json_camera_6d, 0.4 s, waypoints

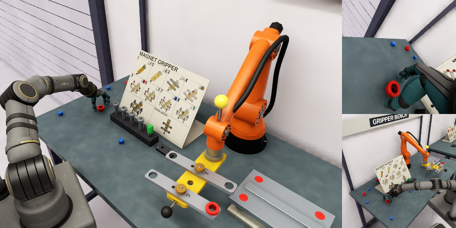R -341 -39 1314, -1 81 59, 53 -50 69, 54, tips 13 6 105, 18 73 106, 4 72 105. Base. Camera 782, 1 -80 -60
{"arm": {"position": [-0.341, -0.039, 1.314], "rotation": [-0.849, -0.318, 0.422, 0.529, -0.495, 0.689], "gripper": 0.054, "thumb": [0.013, 0.006, 0.105], "index": [0.018, 0.073, 0.106], "middle": [0.004, 0.072, 0.105]}, "base": [0.000, 0.000, 0.000]}

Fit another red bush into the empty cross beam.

{"arm": {"position": [-0.340, -0.036, 1.317], "rotation": [-0.849, -0.318, 0.422, 0.528, -0.496, 0.689], "gripper": 0.054, "thumb": [0.013, 0.007, 0.105], "index": [0.018, 0.073, 0.106], "middle": [0.004, 0.072, 0.105]}, "base": [0.000, 0.000, 0.000]}
